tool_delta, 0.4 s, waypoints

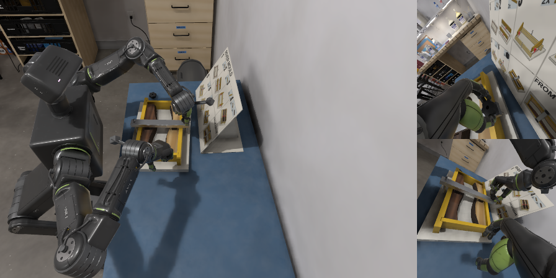R -153 820 566, 0 100 0, 46 0 89, 49, tips 15 15 125, 24 79 125, 7 79 125, -10 40 66, -21 39 59. L -66 832 803, 0 100 0, 15 0 -99, 32, tips 15 -23 125, 24 -70 126, 6 -70 126, -10 -40 66, -22 -39 60. Base. Camera 946, 3 77 64, 100 -4 0

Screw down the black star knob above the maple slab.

Rt500500500i500500500m500500500l500500500 L500500500500500500483t501481495i499509498m500509497r500500495l501500496 B500500500
